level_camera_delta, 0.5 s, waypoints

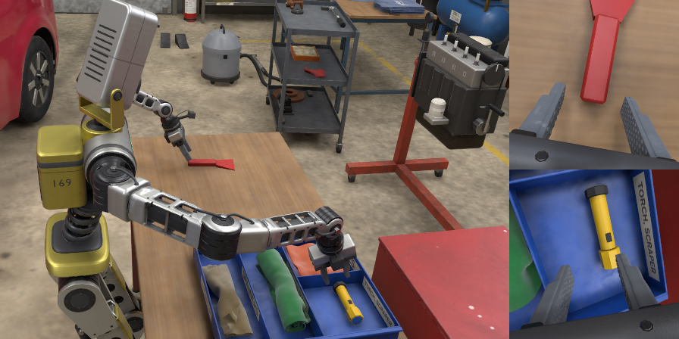R 288 986 1218, 27 94 21, 93 -31 21, 46. L -177 1079 2021, 47 88 5, 11 0 -99, 60. Base. Camera 1130, 4 49 87, 100 -7 0

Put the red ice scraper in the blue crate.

R500500500500500500500 L511522499500498500498
